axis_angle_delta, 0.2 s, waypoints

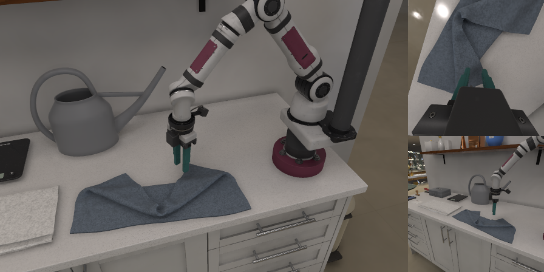R 400 6 1004, 4 -8 -100, 42 -90 9, 28. Camera 526 699 1628, -22 -77 -60, -96 28 -1

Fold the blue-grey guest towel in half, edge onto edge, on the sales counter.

position: -2.1 -3.2 -0.9; rotation: 0.23 0.17 0.96 8.9
